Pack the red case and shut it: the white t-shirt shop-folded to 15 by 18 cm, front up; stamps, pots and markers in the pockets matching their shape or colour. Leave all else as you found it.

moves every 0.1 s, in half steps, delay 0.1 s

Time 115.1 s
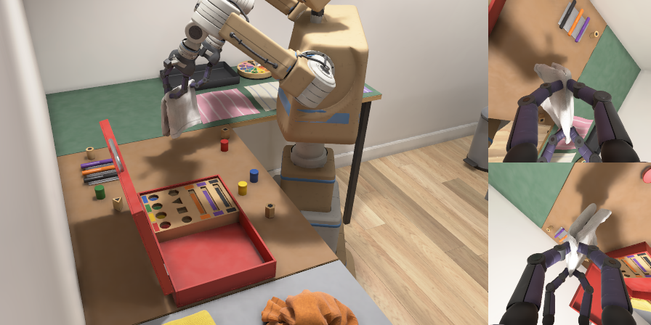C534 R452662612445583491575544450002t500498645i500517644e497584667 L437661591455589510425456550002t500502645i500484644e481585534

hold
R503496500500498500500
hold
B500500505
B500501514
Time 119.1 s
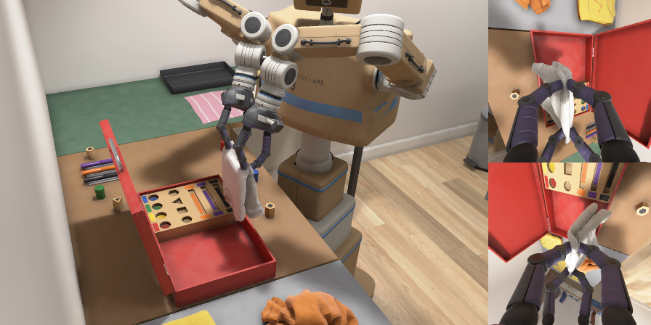C534 R489662511478583449582544536002t500499645i500517645e467584580 L498661488467589467417456465002t500501645i500483644e569585493

hold
hold
hold
hold
hold
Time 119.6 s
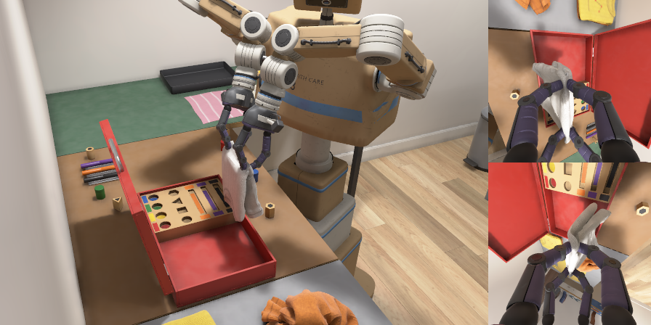C534 R489662511478583449582544536002t500499645i500517645e467584580 L498661488467589467417456465002t500501645i500483644e569585493

hold
hold
hold
hold
hold
hold
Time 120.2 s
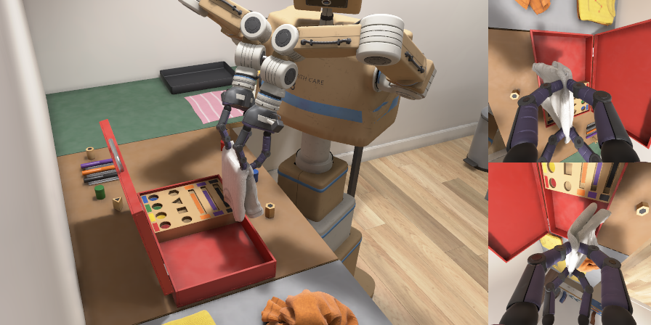C534 R489662511478583449582544536002t500499645i500517645e467584580 L498661488467589467417456465002t500501645i500483644e569585493

R497498493500500503500 L497498493498500501500
R491498482498500504500 L492498481498500504500
R482498468497500505500 L484498467498500507500
R476496460496500508500 L476496458496498508500
R472496459496500508500 L472496456496498508500
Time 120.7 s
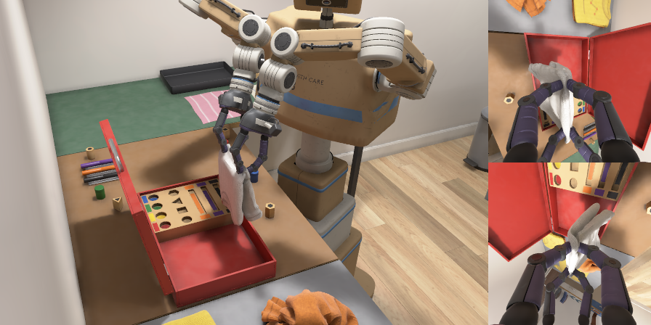C534 R486662506476582448581546536002t500499645i500517645e467585578 L495661482464587466419453466002t500501645i500483644e569586492

R470496460496500508500 L472496459495500509500
R467496462495500509500 L471496461495500509500
R466498464495500509500 L469496461495500509500
R461498465495500509500 L466500464495500509500
R460500466495498509500 L465502466494500512500
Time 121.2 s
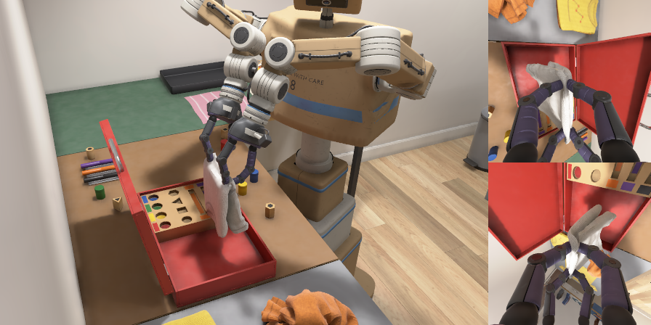C534 R477662495469579446577553534002t500498645i500517645e469588575 L487661471459583463422447467002t500501645i500483644e568589490

R459504469494498512500 L462504466494500512500
R459510471494500512500 L461506467494500512500
R460512473494500512500 L459512471494500512500i500522491
R460514473493500511500 L460516473494500512500
R461518475493500511500e502524486 L459518474494500512500
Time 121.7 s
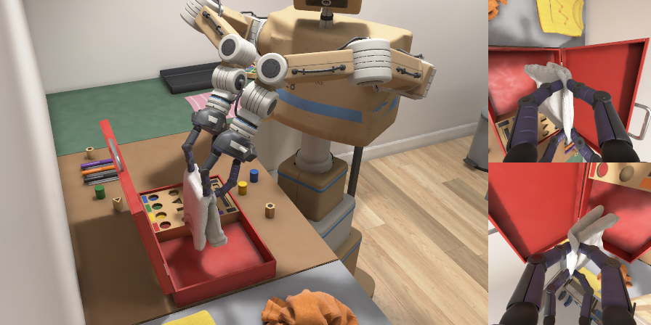C534 R466664487462573443572562532002t500498645i500517645e469593572 L476664462451577460428438469001t500501645i500484644e564595490

R461520477493500511500e503524485 L460520476494500512500
R462524479494500512500 L462524479494500512500
R462528482494500512500 L462526482494500512500
R466534486495500509500 L466530486493500511500
R468536489496500508500 L470534491495500509500
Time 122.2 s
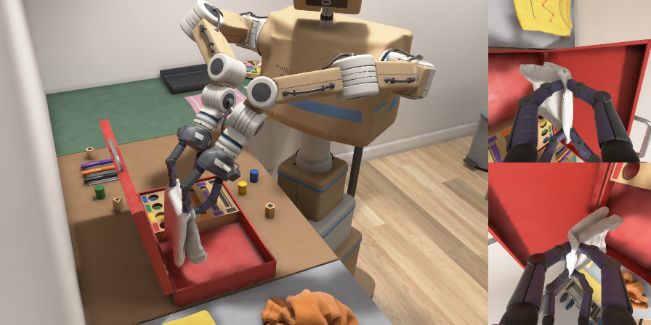C534 R455671480456567440565570529002t500498645i500517645e469599569 L465670456444571457434430472001t500502645i500484644e558605491

R475534492495500507500 L474536493496500508500
R481530492497498505500e487542493 L481532495496500508500
R486524496498500504500e488540494 L487526497
R489518499498500504500e493530495 L493518498498500504500
R496508501 L499508498i500522491
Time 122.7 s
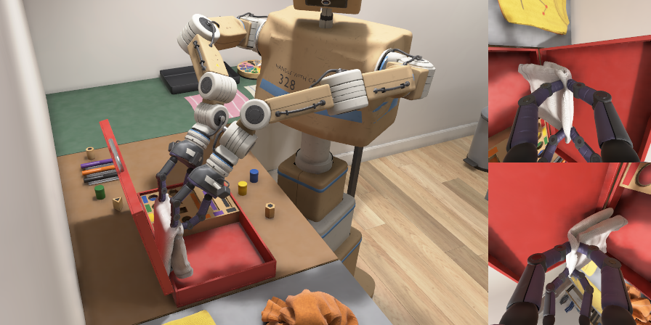C534 R449680477453563439562573527002t500498645i500517645e467608567 L459679454440566455438426474001t500502645i500484644e554614492

hold
hold
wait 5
R503504503 L504504505
R505514503502500499500 L506514508502500499500
R511526507500500497500 L512526508502500496500
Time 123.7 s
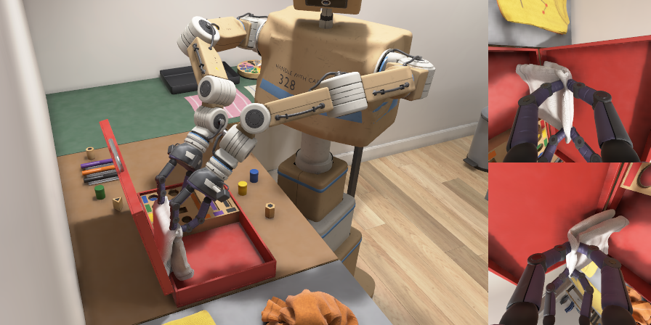C534 R449682477452563438562574527002t500498645i500517645e467609567 L459681454440566455438426474001t500502645i500484644e554615492

R516532510502500496500 L518530509502500496500
R524530514502500493500 L524528511502500493500
R530522515504500492500 L531522513504500492500
R535514518505500491500 L537516517505500491500
R538508518505500491500 L538510518504500492500
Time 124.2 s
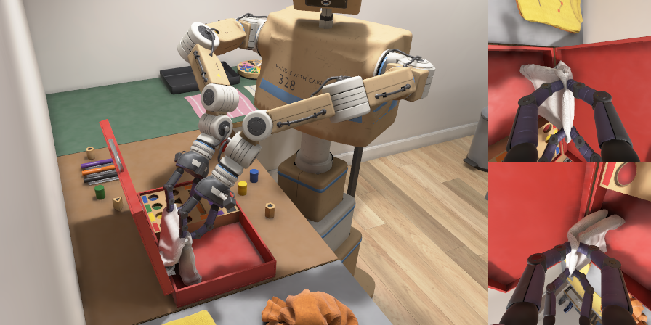C534 R454689479456566440565570529002t500498645i500517645e467613566 L464688456444570457434430472001t500502645i500484644e555617490

R539504520504500489500 L541506519502500490500e506482495
R539504520505500491500 L541506519504500489500e511484494
R536506520504500492500 L538506518505498491500
R538510518505500491500 L537512517505498491500
R537514517504500489500 L535514518504500489500
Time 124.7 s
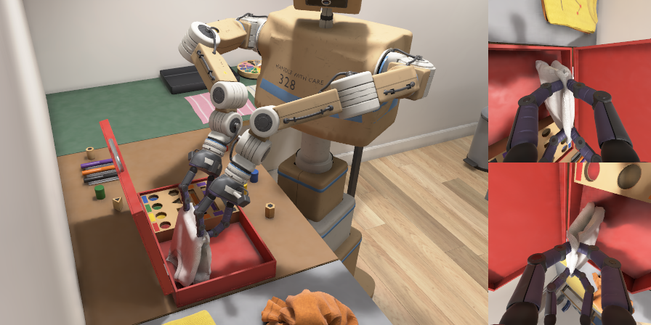C534 R464692484462572442571563531002t500498645i500517645e467613565 L474691460450576459429436469001t500502645i500484644e559613487

R535516515506500488500 L533514519506500488500
R534518516504500489500 L533514519506500488500
R535516518504500489500 L533516515506500488500
R535518518506500488500 L533520515506500488500
R534520516506500488500 L532522518506500488500
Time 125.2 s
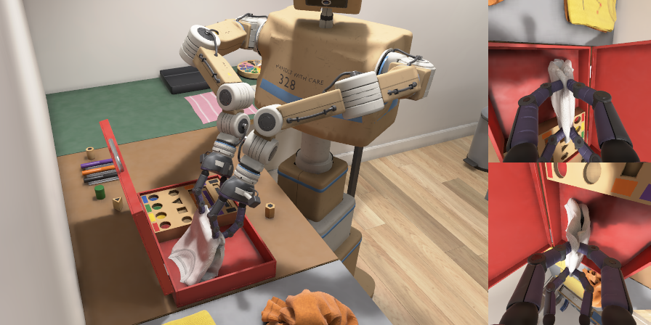C534 R473696488469578445577554534002t500498645i500517645e467615565 L483696464457582463423445467001t500502645i500484644e561612486

R530520515506500488500e502510499 L529520517506500488500
R528520516507498487500e502508496 L528520516506500485500
R528520516507498484500 L528522516506500485500
R525522516507500484500 L527522514506500485500
R523520512506500485500 L524522511507500484500t500483490
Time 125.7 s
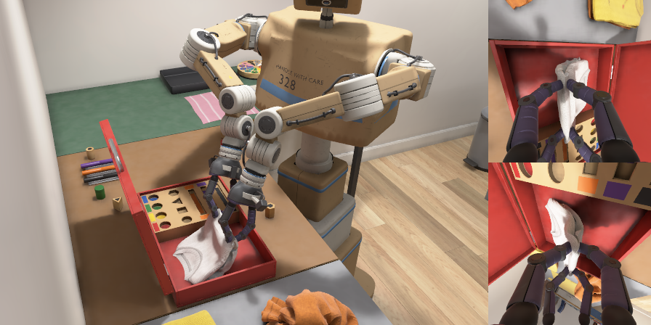C534 R481703491479584450583542537002t500499645i500517645e467617565 L490703468467589467417456465002t500501645i500484644e560614486

R522520511506500485500 L523520510507500484500
R520520512506500485500 L522520511506500485500i500523490
R517520512506500485500 L520518509506500485500t500483490
R517520512506500485500 L519520508507500484500
R516518507506500485500 L518520509506500485500
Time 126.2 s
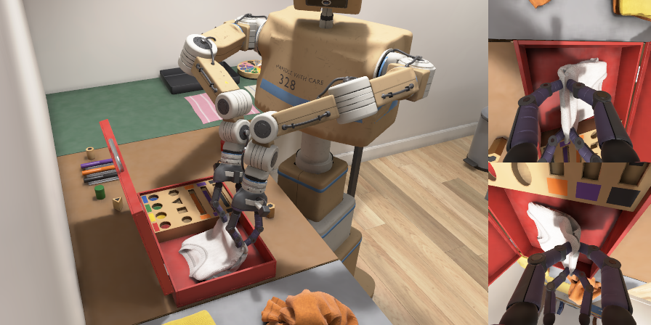C534 R486709493490589455588529538002t500499644i500517645e465621565 L496709470480594473412470462002t500501645i500483645e558616487

R513516507507498487500 L516518507504500486500
R512514508506498488500 L513512507506500488500
R509510508504500492500 L509508505505500491500
R505506506502500493500 L507506505502498493500
R504502505502500496500 L505502503
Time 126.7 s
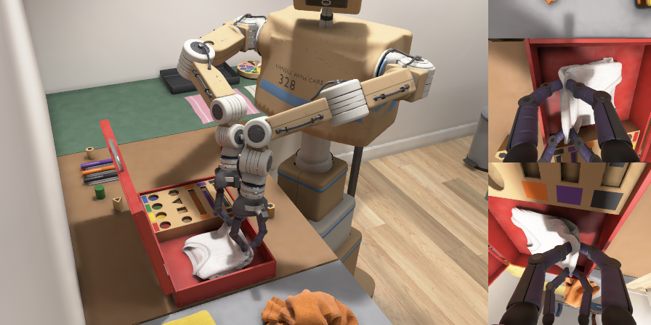C534 R489713495499591459590518540002t500499644i500517645e464625566 L499713471490597477410482461002t500501645i500483645e554620491

hold
hold
hold
Rt500512492i500477490 L501496502502500499500t500486492i500521491
R500494503500500497500t500498498i500488496 L501494502502500496500t500501498i500510497
R498494501502500496500t500482501i500502500 L501494502t500518501i500498501
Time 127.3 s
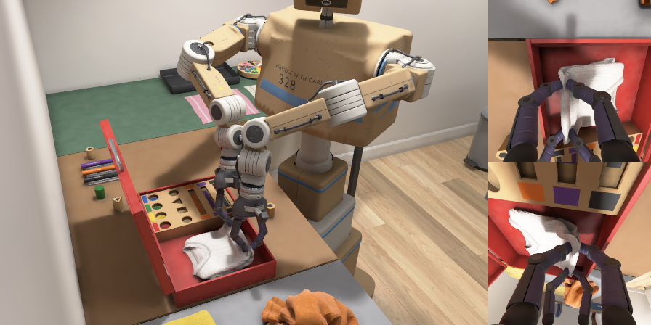C534 R490714495501591460590517540002t500499644i500517645e464625566 L499714471492597478410483461002t500501645i500483645e553620492

R498496501503500495500t500478502i500507501 L501494502502500496500t500523501i500493502
R503496503503500495500t500480502i500510502 L501494502502500496500t500521501i500490502
R501494502t500491501 L503494503502500496500t500509500i500493501
R501494502500500497500t500498500i500503501 Lt500502500i500497500
hold
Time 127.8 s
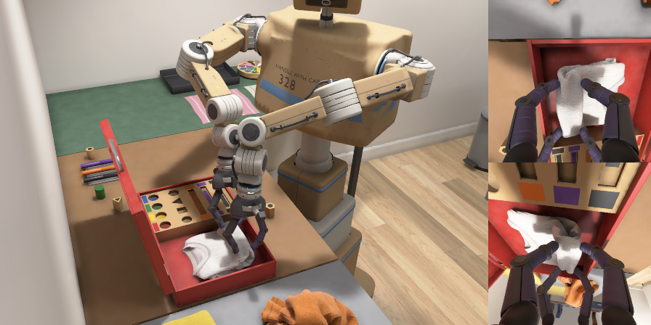C534 R489713495504592462591512540033t500474646i500524647e463625566 L499713471495598479409487460034t500526646i500476646e551621494

Rt500501500
Ri500499500 Lt500499500
R500496503
R497490503500500497500 L500490500498500501500
R493484498502500493500 L497484500498500504500
R485480494504500489500 L490478498499502508500
R477482490506500488500 L485478494500502513500
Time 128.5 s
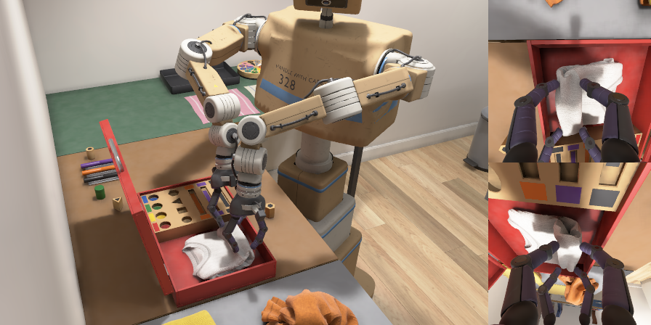C534 R489712495507592462591510540032t500475646i500524647e462625567 L498712471494598479409486461033t500524646i500475646e551620494

R470490488504500489500 L477486490502500512500
R466496486503500487500 L470492485503500510500
R462500487503500487500 L467498485503502507500
R462502487504500489500 L469500487503502507500
R469508487502500490500 L472502487505502509500
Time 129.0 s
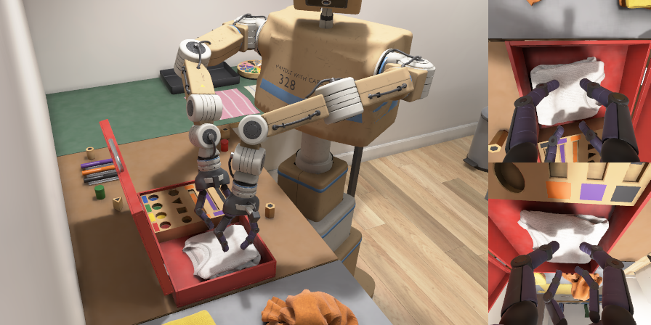C534 R481710491517592466591498540032t500475646i500524647e462626567 L491709467486597481410479461033t500524646i500475646e551620494

R474516490501500489500 L477508488505502509500
R482526494501500489500 L485520491506502508500
R489534499501502492500 L491530495509502505500
R497532503501502494500 L496530498507502505500
R501528507500500497500 L500524503
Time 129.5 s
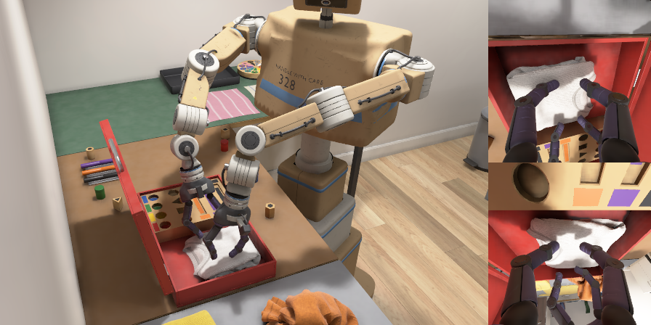C534 R475716488526591468591488540032t500475646i500524647e468633564 L485714464480597487411476461033t500524646i500475646e548629499

R502520506500500497500 L507518505
R504514505 L507512505
hold
L507500505
R503498507
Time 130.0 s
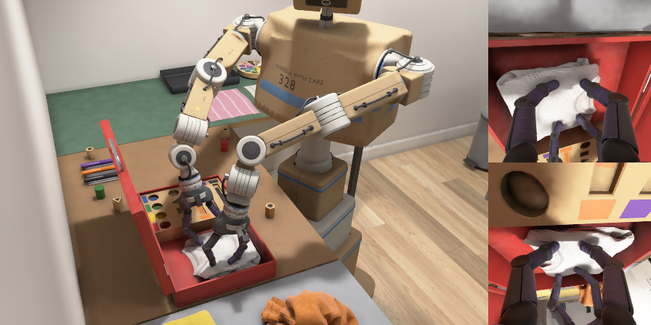C534 R475721488528590468590486540032t500476646i500524647e472638563 L485719464478597488411475462032t500524646i500476646e547634501

hold
hold
hold
hold
L508496504
L509494505e500506503
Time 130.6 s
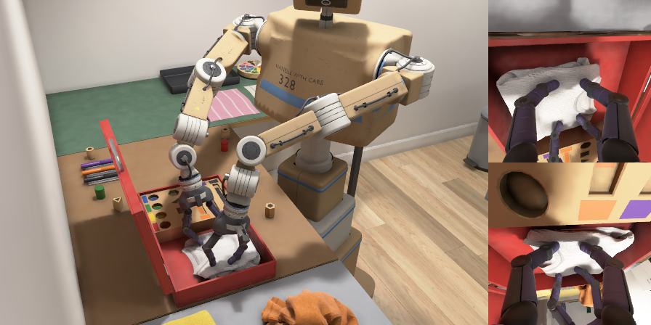C534 R475721488528591468591486540032t500476646i500524647e472638563 L485719464478597488411475462032t500524646i500476646e547633500

Le498508504
hold
hold
hold
R510500510498500501500t500488500i500511500 L512496508502500496500t500512500i500489500
R517498515498500504500t500472500i500522500 L519494511505500493500t500524500i500477500
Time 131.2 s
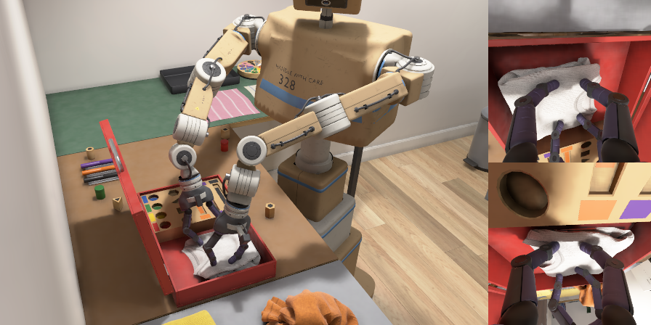C534 R475721488528591468591486540032t500476646i500524647e471638563 L485719464478597488411475462032t500524646i500476646e547634500

R520496515497500505500t500457497i500532500 L522494511504500492500t500533500i500467500
R518498513498500507500t500459495i500526500 L523496510504500492500i500473500
R518500513498500507500t500469493i500516499 L523496512504500492500i500479499
R520498512i500508499 L522494511504500492500i500487498
R515494509498500501500t500506502i500503499 L518494509502500493500i500491498
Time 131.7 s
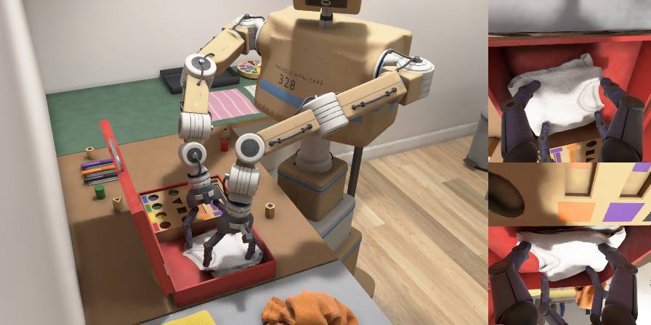C534 R479721490523591466591492540114t500426642i500557647e465635566 L489718466485598492410483461101t500559646i500441647e546634502

Rt500516505 Li500495499
Rt500516505 Li500498499
Rt500508503i500499500 Li500501500
Rt500508502i500492501 Li500502500
Rt500512502i500482501 Li500504501
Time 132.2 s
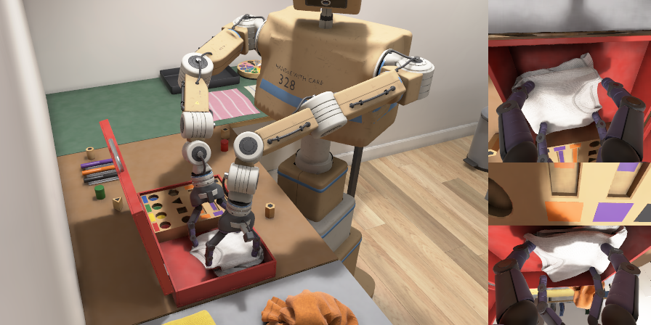C534 R480721491523591466591492540105t500438646i500559647e463635567 L490718467488599493409486461109t500560646i500435645e546634503

Rt500517501i500475500 Li500505501
Rt500511500i500484500
R504498505t500507499i500493499
Rt500505499i500498499
Rt500505499
